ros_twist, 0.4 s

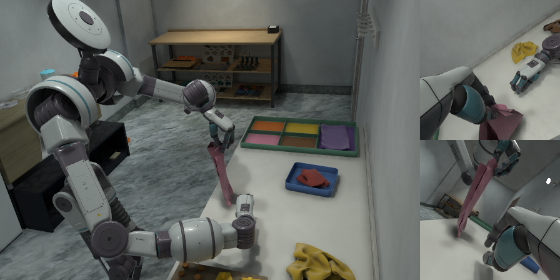R 664 -58 50, 0 67 -74, 0 74 67, 10, tips 21 43 153, 30 73 155, 6 73 154. L 555 58 279, -7 0 -100, -99 11 7, 0, tips 23 -50 154, 31 -66 156, 6 -61 155. Base. Camera 842 -1306 1024, -21 87 -45, 98 20 -7

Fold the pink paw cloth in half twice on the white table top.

right_twist: {linear: {x: -0.008, y: -0.001, z: -0.003}, angular: {x: 0.00, y: 0.00, z: 0.00}}
right_gripper: {position: 0.010}
right_thumb: {thumb_x: 0.000, thumb_y: 0.000, thumb_z: 0.000}
right_index: {index_x: 0.000, index_y: 0.000, index_z: 0.000}
right_middle: {middle_x: 0.000, middle_y: 0.000, middle_z: 0.000}
left_twist: {linear: {x: 0.000, y: -0.005, z: 0.019}, angular: {x: 0.01, y: 0.05, z: 0.01}}
left_gripper: {position: 0.000}
left_thumb: {thumb_x: 0.000, thumb_y: 0.000, thumb_z: 0.000}
left_index: {index_x: 0.000, index_y: 0.000, index_z: 0.000}
left_middle: {middle_x: 0.000, middle_y: 0.000, middle_z: 0.000}
cmd_vel: {linear: {x: 0.000, y: 0.000}, angular: {z: 0.000}}
